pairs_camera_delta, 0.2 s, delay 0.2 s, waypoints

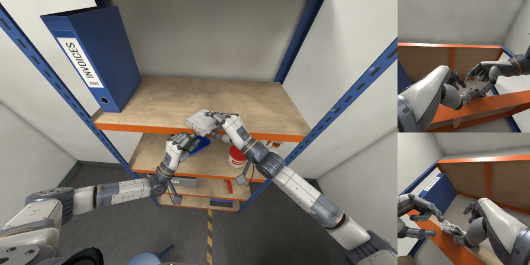R 41 -29 467, -64 -23 73, -27 -82 -50, 41, tips 15 9 124, 15 85 126, 6 44 75, -10 40 66, -22 39 59. L -8 20 473, 74 -55 40, 11 68 73, 9, tips 15 -29 124, 16 -64 125, 6 -43 74, -9 -40 66, -21 -40 59. Camera 1666, 0 -67 -74

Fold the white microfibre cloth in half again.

R: position x=+0 y=+0 z=+0 rotation rx=+0.2 ry=-0.1 rz=+0.2 grip=+1 thumb thumb_x=+0 thumb_y=+0 thumb_z=+0 index index_x=+0 index_y=+0 index_z=+0 middle middle_x=+0 middle_y=+0 middle_z=+0 ring ring_x=+0 ring_y=+0 ring_z=+0 little little_x=+0 little_y=+0 little_z=+0 | L: position x=+12 y=-7 z=+7 rotation rx=-0.1 ry=-0.1 rz=+0.0 grip=+1 thumb thumb_x=+0 thumb_y=+0 thumb_z=+0 index index_x=+0 index_y=+0 index_z=+0 middle middle_x=+0 middle_y=+0 middle_z=+0 ring ring_x=+0 ring_y=+0 ring_z=+0 little little_x=+0 little_y=+0 little_z=+0
